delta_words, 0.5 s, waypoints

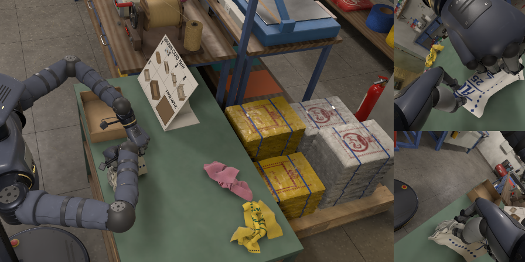R -199 1315 1033, 4 100 4, -68 0 74, 0, tips 14 33 125, 25 48 125, 7 49 126, -10 43 56, -22 42 51. L -107 1315 1117, 7 100 5, -67 1 74, 0, tips 15 -34 125, 22 -48 125, 8 -49 127, -10 -43 56, -22 -42 51. Base. Camera 2270, 8 72 69, 99 -11 0

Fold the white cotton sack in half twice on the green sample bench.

R left 20 up 22 ccw 17 close 1t503527490i496491495m498487492r500500500l501499501 L left 46 up 22 away 24 ccw 17 close 1t503473489i498510495m496513492r499500500l500500500
